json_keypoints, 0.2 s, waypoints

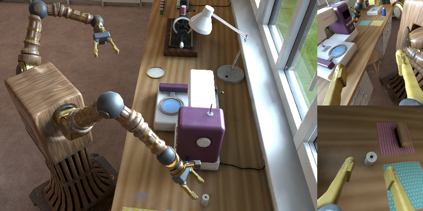R 288 -733 873, 30 -59 -75, -90 -44 -1, 63. L 406 69 1058, -32 -86 -39, -95 31 8, 100. Camera -212 -1085 1954, 45 54 -71, 76 -65 0
{"right": {"points": [252.2, -661.7, 962.4, 324.8, -714.6, 872.8, 250.6, -751.0, 872.3]}, "left": {"points": [443.8, 172.8, 1104.6, 348.9, 87.7, 1062.7, 462.5, 50.6, 1052.5]}}

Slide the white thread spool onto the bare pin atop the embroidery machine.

{"right": {"points": [256.3, -672.2, 945.3, 326.1, -726.4, 855.5, 257.3, -760.2, 855.2]}, "left": {"points": [443.7, 172.9, 1104.6, 348.9, 87.8, 1062.6, 462.5, 50.7, 1052.6]}}
